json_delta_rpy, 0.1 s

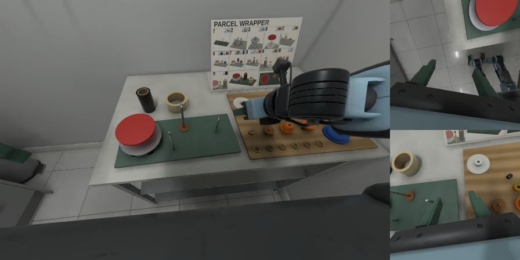R 486 -195 142, 62 11 -78, 17 -99 0, 58. L 339 328 241, 9 -4 -99, -38 -92 0, 80. Base. Head -5 54. Camera 204 -6 446, 58 -5 -81, -8 -100 0

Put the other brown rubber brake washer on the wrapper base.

{"right": {"position": {"x": -0.1, "y": -18.6, "z": -6.9}, "rotation": {"roll": 0.0, "pitch": 0.0, "yaw": -1.2}}}
